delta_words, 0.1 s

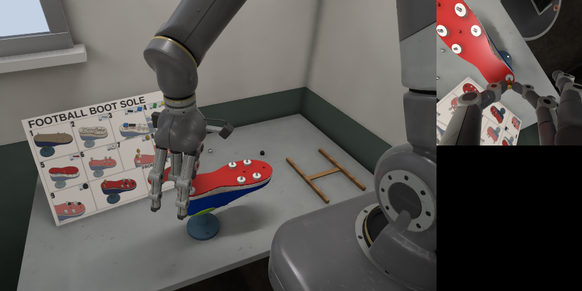R -76 445 494, 0 100 0, -34 0 -94, 7, tips 0 -16 176, 30 95 176, 0 15 178, -30 94 176. Base. Camera 656, -1 59 81, 100 2 0

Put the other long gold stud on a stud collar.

R right 4 down 3 near 2 close 7t500510496i500500500m500486495r500500500 B500500500
